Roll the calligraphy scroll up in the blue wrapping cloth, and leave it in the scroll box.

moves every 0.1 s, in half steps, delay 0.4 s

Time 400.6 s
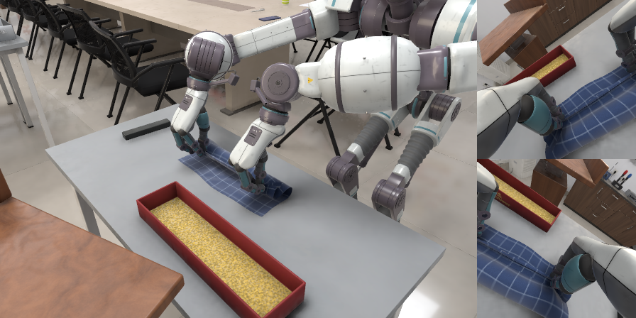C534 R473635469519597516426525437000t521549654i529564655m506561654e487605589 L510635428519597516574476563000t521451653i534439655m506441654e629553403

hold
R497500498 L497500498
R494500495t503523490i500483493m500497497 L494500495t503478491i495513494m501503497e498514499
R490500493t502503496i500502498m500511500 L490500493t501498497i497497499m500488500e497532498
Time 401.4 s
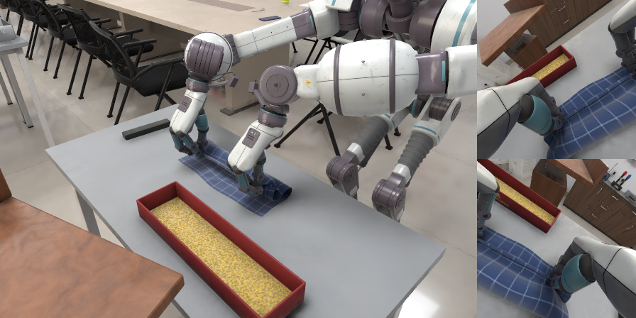C534 R472636468518597516426524437000t521549653i532564655m506561653e487604588 L509635427518597516574476563000t520451653i531438655m506439654e628557403

R492484491498500503500t500498500 L490486493496500505500t500502500i500497499e501532498
R492468494494500508500 L494470495494500508500e504494498
R498462499492500511500 L497464500491500508500e510462497
R504452505489500514500 L502452504488500513500
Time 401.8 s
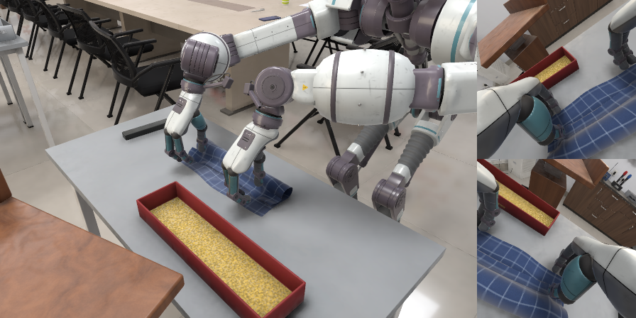C534 R469635466518597516426524437038t521528653i530586654m506587655e487603585 L506635424518597516574476563039t521472653i529414655m506412655e628568402

R508448509485500516500 L508448509487500518500
R513452512484500518500 L516452512487500518500
R518460513487500518500 L518460513486500515500
R512476511493500510500 L511478508491500508500
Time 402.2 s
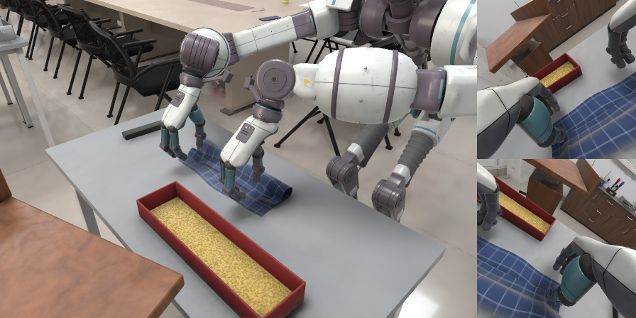C534 R468628464512599511425516436040t521528653i530589655m506588655e486601587 L504628423513599510575484564041t521473653i530412655m506412655e630563402

L503494502498500503500
hold
hold
hold
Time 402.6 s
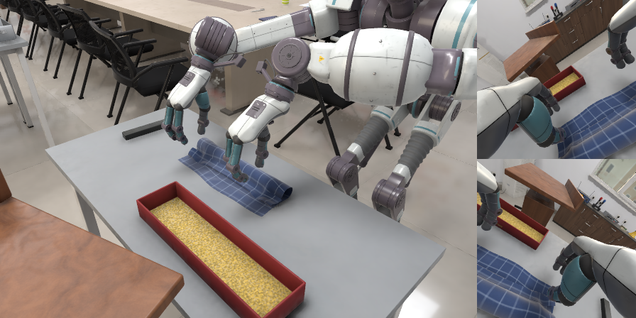C534 R470618467499600501424500435040t521528653i530589655m506588655e486600594 L507619426500600500576500565041t521473653i530412655m506412655e636559400

hold
hold
R500500500 L500500500
hold
